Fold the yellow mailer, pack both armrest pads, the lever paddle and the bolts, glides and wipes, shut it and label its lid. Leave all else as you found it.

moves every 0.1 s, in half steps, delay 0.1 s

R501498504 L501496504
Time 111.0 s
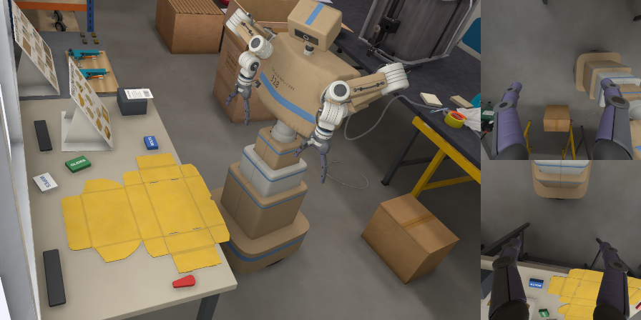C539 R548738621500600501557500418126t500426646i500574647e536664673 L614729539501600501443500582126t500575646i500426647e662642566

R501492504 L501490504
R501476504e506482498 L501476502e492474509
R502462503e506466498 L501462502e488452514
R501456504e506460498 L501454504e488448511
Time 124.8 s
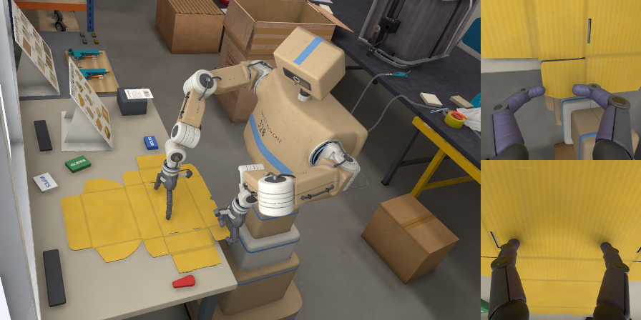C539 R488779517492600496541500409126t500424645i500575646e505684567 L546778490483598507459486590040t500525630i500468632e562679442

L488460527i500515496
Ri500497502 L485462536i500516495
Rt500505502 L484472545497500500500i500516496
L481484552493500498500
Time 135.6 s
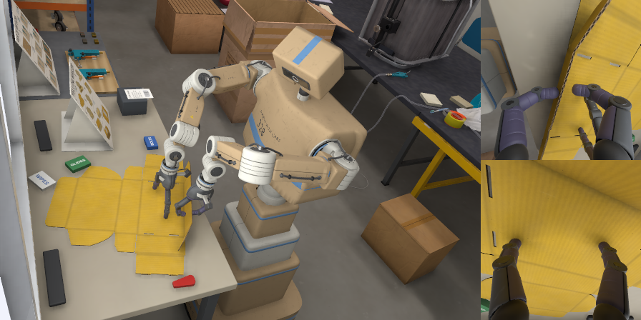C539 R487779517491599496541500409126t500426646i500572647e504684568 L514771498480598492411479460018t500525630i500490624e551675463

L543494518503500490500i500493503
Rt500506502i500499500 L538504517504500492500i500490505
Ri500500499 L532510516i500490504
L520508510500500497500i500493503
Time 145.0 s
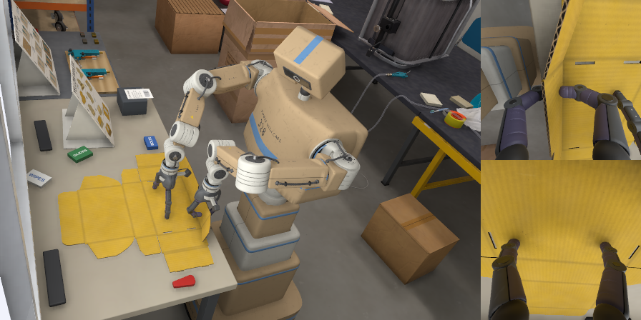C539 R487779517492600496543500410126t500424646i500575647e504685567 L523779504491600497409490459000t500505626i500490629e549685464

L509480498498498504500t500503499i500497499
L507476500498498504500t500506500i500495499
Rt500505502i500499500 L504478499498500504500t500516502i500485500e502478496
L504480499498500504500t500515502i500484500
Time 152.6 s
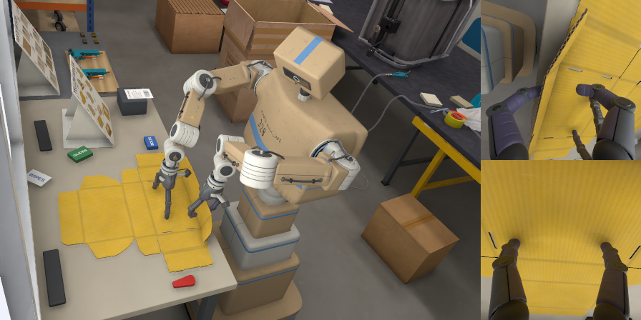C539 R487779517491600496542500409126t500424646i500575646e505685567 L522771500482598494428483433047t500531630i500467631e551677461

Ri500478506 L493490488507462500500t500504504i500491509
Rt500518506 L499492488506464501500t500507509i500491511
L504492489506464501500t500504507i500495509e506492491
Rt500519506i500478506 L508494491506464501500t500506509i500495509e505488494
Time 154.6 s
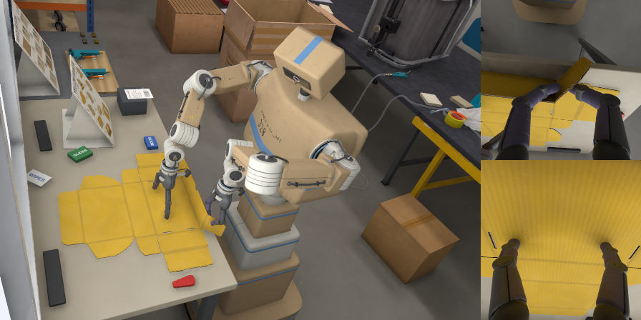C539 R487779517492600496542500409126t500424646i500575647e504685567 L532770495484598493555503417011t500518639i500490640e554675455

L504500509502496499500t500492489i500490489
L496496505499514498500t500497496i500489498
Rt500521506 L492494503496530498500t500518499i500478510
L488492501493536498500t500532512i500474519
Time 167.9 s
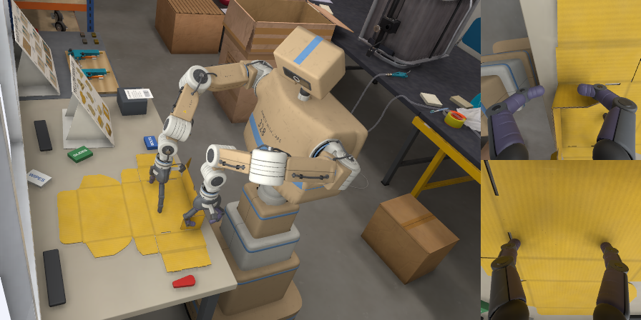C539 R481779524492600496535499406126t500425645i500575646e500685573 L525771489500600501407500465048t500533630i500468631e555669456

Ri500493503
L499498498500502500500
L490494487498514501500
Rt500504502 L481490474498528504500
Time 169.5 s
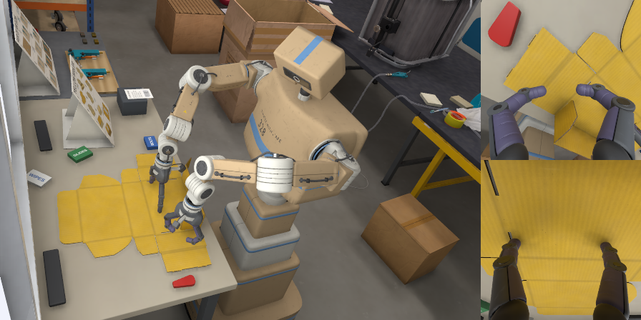C539 R481779524492600497535500406126t500425646i500575647e500685573 L507767468487599500413489547043t500531630i500471630e559669449

Ri500491503 L461516492498536507500t500496500i500503500e489522508
Rt500506502 L461516494498538507500t500499500i500500501e489524508
Ri500490504 L461514494496538508500i500500501e489526508
L465516494496536508500t500498501i500503501e490528507
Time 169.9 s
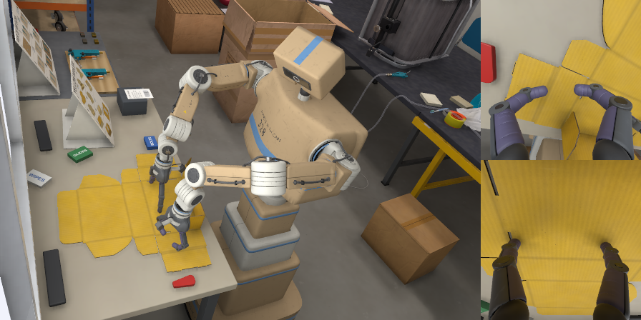C539 R481779524492600497535500406126t500425646i500575646e500685573 L499771466484599502430487570038t500528630i500473630e557674451

L464518495498536507500t500497499i500506498e489530508
L464518495496536505500t500497500i500503500e485536514
Ri500489504 L466516495496534505500t500495498i500508497e485532516
L471514494498528507500t500500501i500499501e492526513
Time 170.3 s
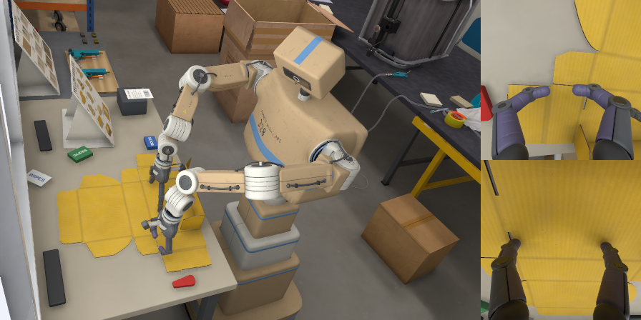C539 R481779524492600496535499406126t500425646i500575646e500685573 L492774464481598505449486585032t500525629i500477629e554681454

L479506496496520505500e493520510
Ri500488504 L489502498498512504500t500502501
Rt500507503 L496502501
L497500500
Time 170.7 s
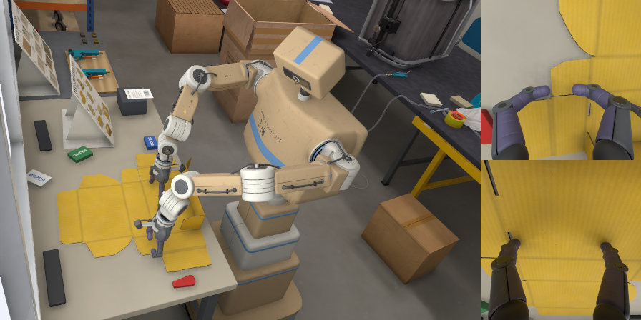C539 R481779524492600496535499406126t500425645i500575646e500685573 L487777463479597507464486592032t500525630i500476630e552685456

L498498501500500500500
Ri500488504
hold
hold
Rt500508503i500487504 L497514500
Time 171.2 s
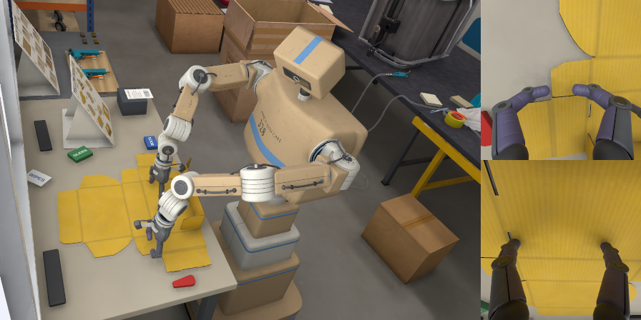C539 R481779524492600497535500406126t500425646i500575646e500685573 L486777463479597507465486592032t500525630i500476630e552686456

L494528499498500501500
L497526502
Ri500487505 L498516504
Ri500486505 L496510511
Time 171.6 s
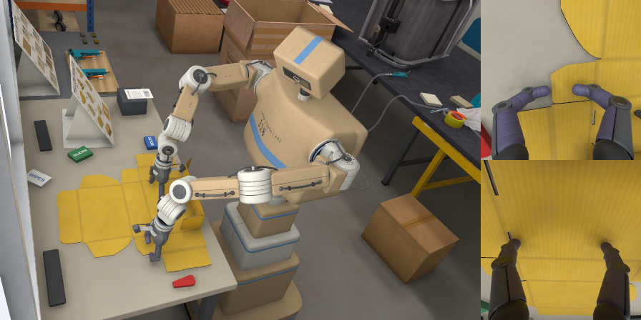C539 R481779524492600497535500406126t500425646i500575646e500685573 L486782463478597506465486593033t500525630i500476630e552689458

L495502516
L493500518
Rt500509504 L495498516
Ri500485506 L496492515
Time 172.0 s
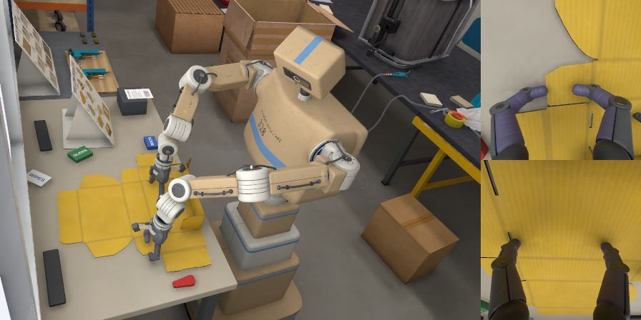C539 R481779524492600497535500406126t500425646i500575646e500685573 L485783465478597506464487592036t500525630i500472630e551690460

L497484512i500505500
L496474511503500500500i500508499
Ri500485505 L496468511i500510498
L495466516504502502500i500511497
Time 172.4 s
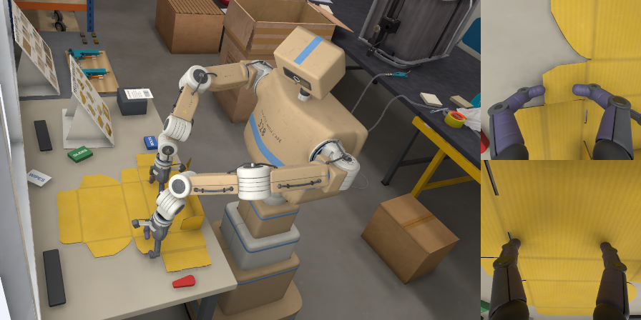C539 R481779524492600497535500406126t500425646i500575647e500685573 L484779466478597506464486592040t500525630i500469633e551688460

L492464523i500512496
L490464530504500502500i500514496
Rt500510503 L487464540i500515495
Ri500485504 L484472549506502501500i500517495
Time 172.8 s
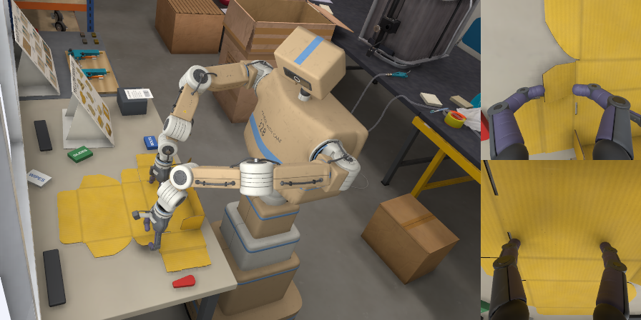C539 R481779524492600496535499406126t500424646i500574647e500685573 L483771469477597507464485592040t500525630i500468632e551683460

L480484557i500518495
Rt500510504 L482504559507502502500i500516498
L484518555
Ri500484505 L487520550506500501500i500499507
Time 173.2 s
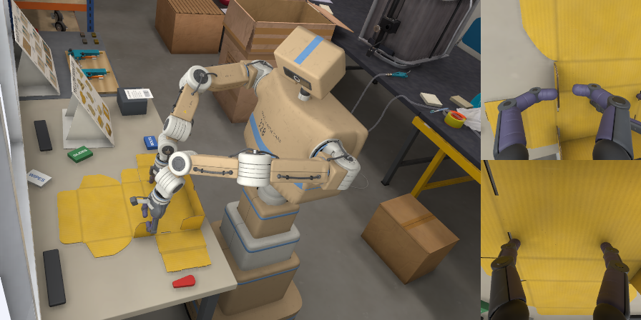C539 R481779524492600497535500406126t500425646i500575646e500685573 L480768479476597510465482592021t500525630i500487624e549681466

Rt500510504 L483506548507500502500i500497505
Ri500483506 L482508546i500495504
L484516542504500502500i500493503
L486528535504500502500i500493502
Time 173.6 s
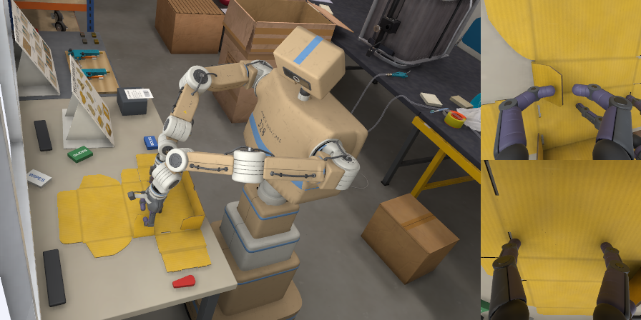C539 R481779524492600497535500406126t500425646i500575646e500685573 L476771489476596514465478591026t500525630i500483630e547686473

Ri500482506 L492534526504500502500i500494501
L494534519502500503500i500494501
L497524512
L502498499i500496500
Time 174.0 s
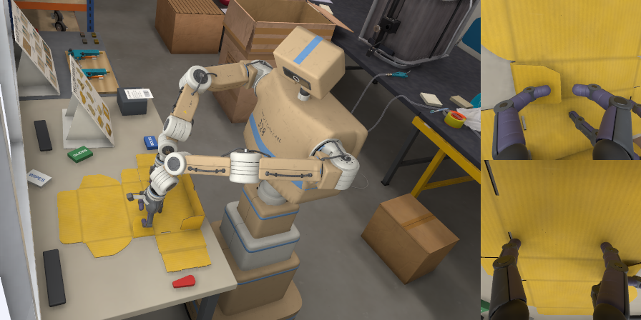C539 R481779524492600497535500406126t500425646i500575646e500685573 L474777494475595516466475591031t500525630i500477631e546693479

Ri500481505 L507468482497500500500
L515454466496500498500
L520458457495500496500
Ri500481506 L523474448489500496500i500501500
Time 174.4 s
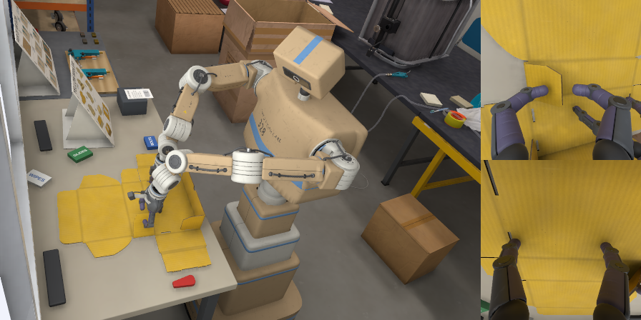C539 R481779524492600497535500406126t500425646i500575646e500685573 L475773490475596514465477591035t500525630i500474631e546688475

L522492443485500494500i500502499
L514498465488500494500
Ri500480506 L504498489
Li500501500
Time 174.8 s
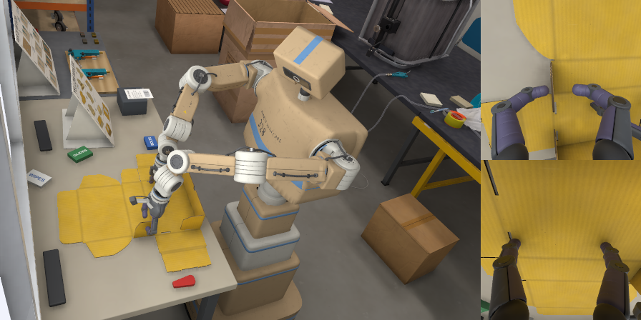C539 R481779524492600497535500406126t500425646i500575646e500685573 L479770480478597506465486593034t500525630i500475630e547684470

hold
hold
L510468490
L523442478
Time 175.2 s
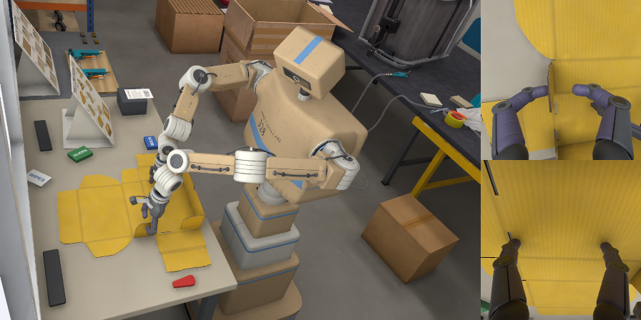C539 R481779524492600497535500406126t500425646i500575646e500685573 L480770480479597506465487593033t500525630i500475631e547684471

L546458465500500497500
Ri500479506 L569484456502500496500
Ri500479507 L578500451502500496500
L580504450502500496500
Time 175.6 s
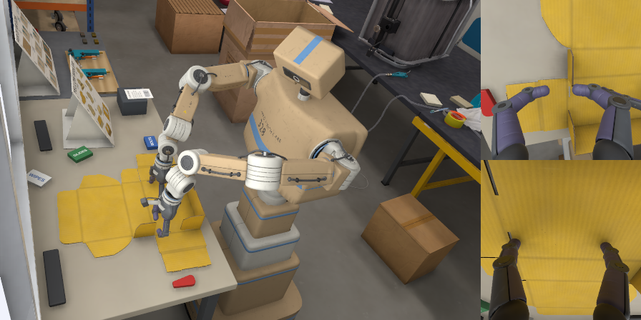C539 R481779524492600497535500406126t500425646i500575646e500685573 L491762471479598506464486592033t500525630i500476631e554674456

L578506454504502495500
L578510454502502493500
Rt500511503i500479506 L574526462
L567540472
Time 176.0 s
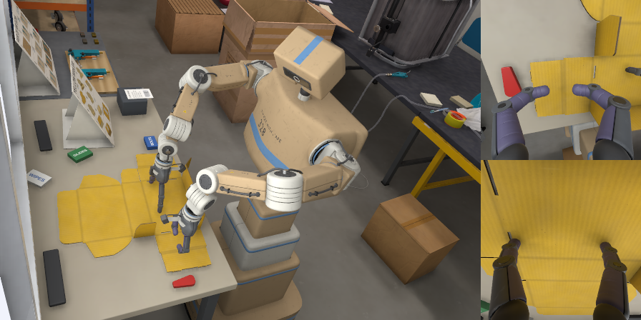C539 R481779524492600496535499406126t500425646i500574647e500685573 L506764461481598508465486593033t500525630i500476631e566672440

L557548482500500497500
Rt500511504 L547550490
L532536493
L518520497
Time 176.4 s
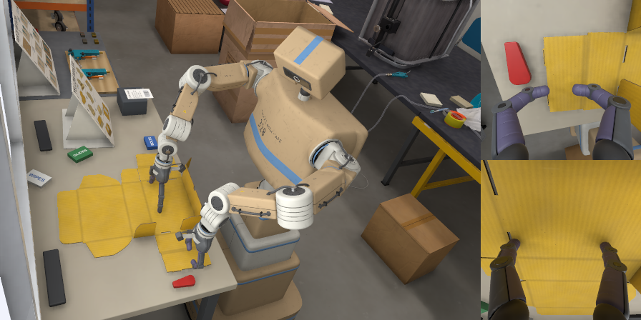C539 R481779524492600496535499406126t500424645i500574647e500685574 L520776456483598508465487593033t500525630i500476631e573678431

Ri500479505 L509508498
Rt500512505
hold
Rt500513505 L500498503
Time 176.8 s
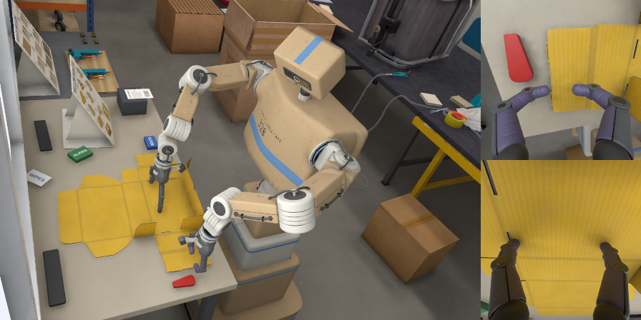C539 R481779524492600496535499406126t500424645i500574646e500685573 L522777455483598508465486593033t500525630i500476631e575679430

hold
Rt500514505i500479506
L501500502
L500512500
L502524499
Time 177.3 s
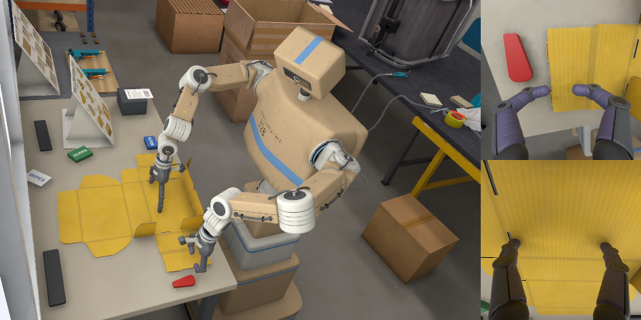C539 R481779524492600496535500406126t500424646i500574646e500685573 L522778455483598508465486593033t500525630i500476631e575679430

Ri500478506 L500524500
L500518503501500502500
L496508508
L494502515500500500500
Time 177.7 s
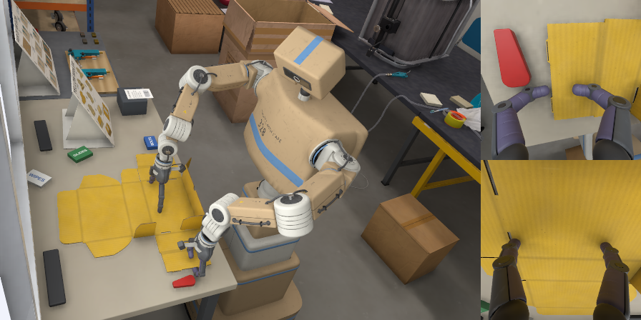C539 R481779524492600497535500406126t500425646i500574646e500685573 L522783455483598508465486593033t500525630i500476631e574683430

L494502519
Ri500478507 L496500518
L498492514i500502501
Ri500477507 L498484511i500504501
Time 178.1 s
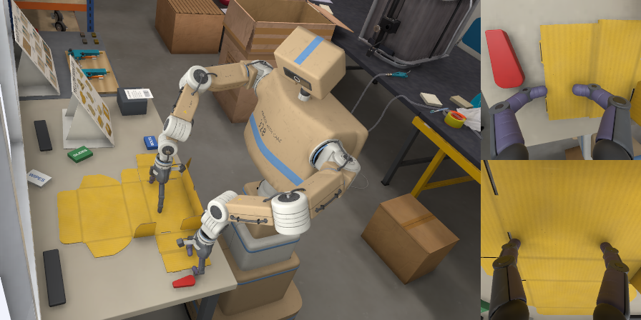C539 R481779524492600497535500406126t500425646i500575646e500685573 L521783457483598508464487593036t500525630i500472630e572683431

L497476510
L497470510i500508498
L494466515i500509497
Ri500477506 L493466520i500511497
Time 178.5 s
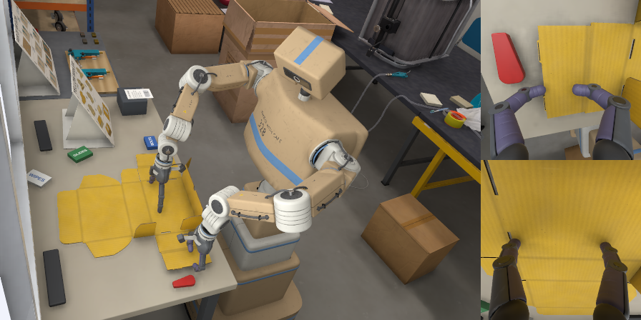C539 R481779524492600496535499406126t500425646i500574647e500685573 L521779458483598508465486593039t500525630i500469633e573680431

L489464528i500512496
L485464534i500514495
L481470542i500516495
L476484548i500518494
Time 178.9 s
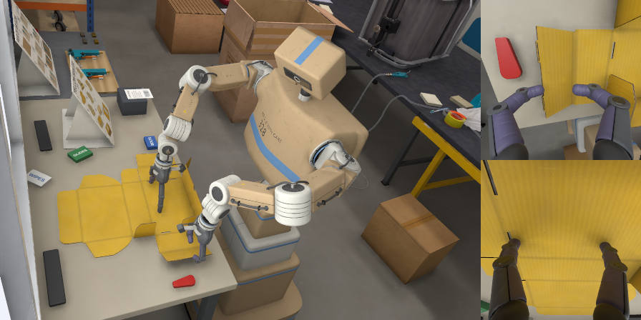C539 R481779524492600496535499406126t500424646i500574647e500685573 L519771461483598508464487592042t500525630i500467633e572676433

L464502552510502503500i500520495
L448518551516502508500i500523496
L435526544515502506500i500518502
L437520532510500503500i500504505
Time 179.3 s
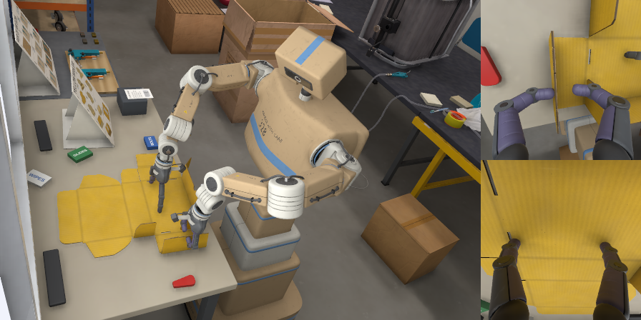C539 R481779524492600496535499406126t500424646i500574647e500685573 L513769470481598512465482592025t500525630i500483623e567676437

Rt500514504i500477506 L456506535505500504500i500500504
L479512538505500504500i500497504
L486520535505500504500i500495503
L489524528i500495502
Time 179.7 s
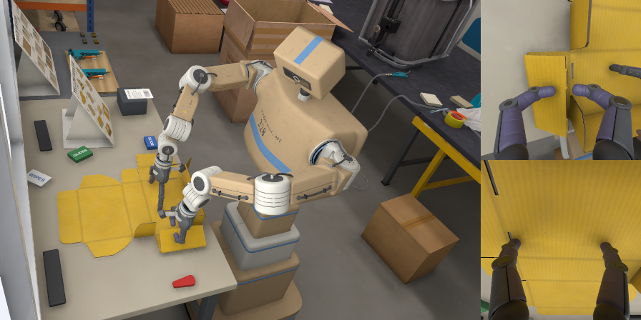C539 R481779524492600497535500406126t500425646i500575646e500685573 L503774479480596517465476591024t500525630i500484630e560681444

L491524522502500503500i500494502
Ri500476506 L496520515i500494502
Rt500514505 L500510507i500495501
L501500502i500495501
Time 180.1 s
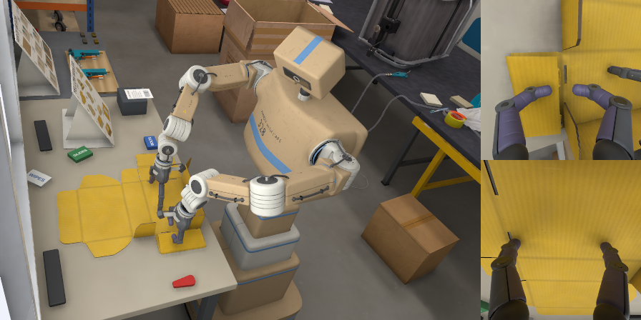C539 R481779524492600496535499406126t500425646i500575646e500685573 L501779482479596519466475590030t500525630i500479631e559685446

L504486492i500495501
Ri500476506 L508472481497500500500i500495501
L513466470496500498500
L517470462495500496500i500497501
